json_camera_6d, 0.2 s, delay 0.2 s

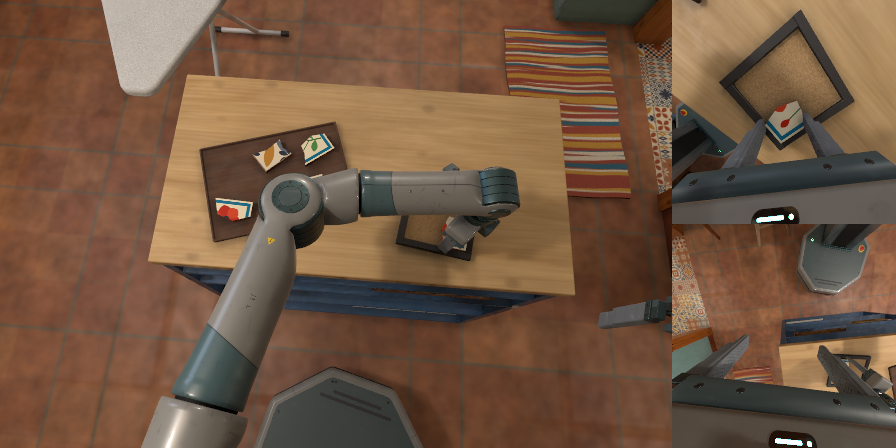R 485 171 674, 0 30 95, -94 -31 10, 128. L 267 24 980, 0 30 96, 68 -70 22, 69. Camera 1831, 0 -30 -95
{"right": {"position": [0.485, 0.171, 0.674], "rotation": [-0.327, 0.902, -0.281, -0.945, -0.312, 0.098], "gripper": 0.128}, "left": {"position": [0.267, 0.024, 0.980], "rotation": [-0.736, -0.646, 0.201, 0.677, -0.704, 0.217], "gripper": 0.069}}

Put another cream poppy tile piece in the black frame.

{"right": {"position": [0.486, 0.171, 0.674], "rotation": [-0.327, 0.902, -0.282, -0.945, -0.312, 0.098], "gripper": 0.128}, "left": {"position": [0.266, 0.023, 0.973], "rotation": [-0.736, -0.646, 0.203, 0.677, -0.704, 0.215], "gripper": 0.083}}
